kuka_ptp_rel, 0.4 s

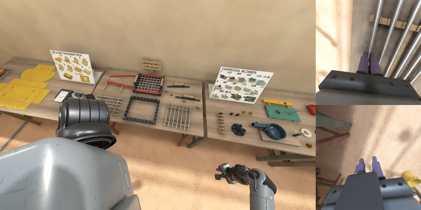R joints 58 11 -79 43 -69 -24 115, 554 -129 874, 0 -1 -100, 0 -100 1, 24. L joints -40 13 82 70 -75 -47 -42, -122 637 844, 0 0 -100, 52 85 0, 9. Torso joints 589. Base. Head 68 60. Camera 185 62 1705, 19 46 -87, 93 -37 0

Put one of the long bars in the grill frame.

R: PTP_REL {A1 -0.01, A2 -0.03, A3 -0.02, A4 -0.08, A5 0.05, A6 0.02, A7 -0.05}
L: PTP_REL {A1 -8.07, A2 2.39, A3 -8.87, A4 3.44, A5 1.60, A6 9.64, A7 9.25}
L: GRIP(0.0)
